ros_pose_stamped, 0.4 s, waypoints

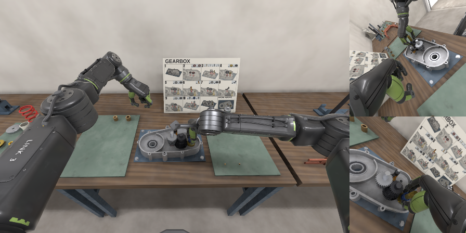R 483 -74 58, -4 3 -100, 100 8 -4, 18, tips 17 30 124, 24 63 125, 6 63 125, -10 43 56, -22 42 51. L 615 152 126, 0 0 -100, 22 97 0, 13, tips 18 -27 106, 17 -67 108, 7 -44 74, -10 -40 66, -22 -39 60. Base. Head 0 43. Camera 107 0 544, 73 0 -68, 0 -100 0
right_pose: {position: {x: 0.4827, y: -0.0738, z: 0.0579}, orientation: {x: -0.678, y: -0.734, z: 0.002, w: 0.027}}
right_gripper: {position: 0.0182}
right_thumb: {thumb_x: 0.0165, thumb_y: 0.0298, thumb_z: 0.1242}
right_index: {index_x: 0.0244, index_y: 0.0630, index_z: 0.1253}
right_middle: {middle_x: 0.0065, middle_y: 0.0629, middle_z: 0.1248}
right_ring: {ring_x: -0.0101, ring_y: 0.0431, ring_z: 0.0558}
right_little: {little_x: -0.0219, little_y: 0.0420, little_z: 0.0510}
left_pose: {position: {x: 0.6151, y: 0.1525, z: 0.1260}, orientation: {x: -0.112, y: -0.994, z: 0.000, w: 0.001}}
left_gripper: {position: 0.0130}
left_thumb: {thumb_x: 0.0176, thumb_y: -0.0272, thumb_z: 0.1061}
left_index: {index_x: 0.0173, index_y: -0.0667, index_z: 0.1077}
left_middle: {middle_x: 0.0066, middle_y: -0.0436, middle_z: 0.0738}
left_ring: {ring_x: -0.0096, ring_y: -0.0404, ring_z: 0.0656}
left_little: {little_x: -0.0216, little_y: -0.0391, little_z: 0.0595}
base: {forward: 0.0000, left: 0.0000, turn_left: 0.000}
head: {pan: -0.001, tilt: 0.751}

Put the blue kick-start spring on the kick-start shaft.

right_pose: {position: {x: 0.4827, y: -0.0739, z: 0.0578}, orientation: {x: -0.678, y: -0.735, z: 0.002, w: 0.026}}
right_gripper: {position: 0.0231}
right_thumb: {thumb_x: 0.0164, thumb_y: 0.0264, thumb_z: 0.1243}
right_index: {index_x: 0.0243, index_y: 0.0663, index_z: 0.1254}
right_middle: {middle_x: 0.0065, middle_y: 0.0661, middle_z: 0.1248}
right_ring: {ring_x: -0.0103, ring_y: 0.0434, ring_z: 0.0555}
right_little: {little_x: -0.0212, little_y: 0.0412, little_z: 0.0509}
left_pose: {position: {x: 0.6151, y: 0.1525, z: 0.1260}, orientation: {x: -0.112, y: -0.994, z: -0.001, w: 0.000}}
left_gripper: {position: 0.0131}
left_thumb: {thumb_x: 0.0171, thumb_y: -0.0268, thumb_z: 0.1065}
left_index: {index_x: 0.0176, index_y: -0.0670, index_z: 0.1071}
left_middle: {middle_x: 0.0066, middle_y: -0.0437, middle_z: 0.0734}
left_ring: {ring_x: -0.0097, ring_y: -0.0404, ring_z: 0.0654}
left_little: {little_x: -0.0215, little_y: -0.0391, little_z: 0.0593}
base: {forward: -0.0002, left: -0.0002, turn_left: 0.000}
head: {pan: 0.001, tilt: 0.751}
